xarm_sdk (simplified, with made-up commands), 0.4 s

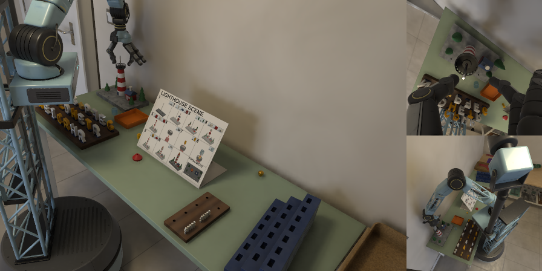R 372 568 244, -1 -6 -100, 90 -44 2, 66, tips 0 -46 176, 30 124 158, 0 43 178, -30 124 157. Base. Camera 332 -1312 951, 24 81 -54, 97 -24 8
arm.set_servo_cartesian([371.6, 567.9, 243.8, 178.8, 3.5, 63.6])
arm.set_gripper_position(369)
arm.move_thumb(0.0, -46.0, 175.8)
arm.move_index(30.3, 123.6, 158.1)
arm.move_middle(0.0, 43.4, 177.8)
arm.move_ring(-30.3, 124.1, 157.5)
base.move(0.0, 0.0, 0.0)

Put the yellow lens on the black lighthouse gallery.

arm.set_servo_cartesian([385.8, 459.7, 225.0, 178.8, 6.7, 77.0])
arm.set_gripper_position(210)
arm.move_thumb(0.0, -30.5, 175.9)
arm.move_index(30.3, 124.2, 157.7)
arm.move_middle(0.0, 27.6, 177.9)
arm.move_ring(-30.3, 125.1, 157.1)
base.move(0.1, 0.0, 0.0)
